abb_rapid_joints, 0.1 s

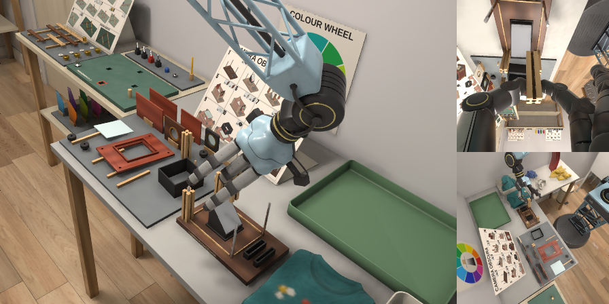R joints 43 39 2 95 21 70 128, 582 -338 231, -2 50 -86, -100 1 3, 14, tips 0 -19 175, 30 96 176, 0 18 177, -30 95 176. Torso joints 530. Camera 55 -749 768, 62 52 -59, 69 -72 10
MoveAbsJ [43.2,38.6,1.5,94.5,21.5,70.3,127.8], vmax, fine, tool0;
g_MoveTo 14.4;
Set_thumb [0.0,-19.4,174.9];
Set_index [30.3,95.7,176.2];
Set_middle [0.0,18.3,177.3];
Set_ring [-30.3,95.1,176.0];
Set_torso [530.1];

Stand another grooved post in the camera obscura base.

MoveAbsJ [45.7,40.2,0.6,92.8,20.3,71.4,125.3], vmax, fine, tool0;
g_MoveTo 0.1;
Set_thumb [0.0,7.1,162.2];
Set_index [30.3,95.8,176.2];
Set_middle [0.0,-22.8,154.3];
Set_ring [-30.3,95.4,175.8];
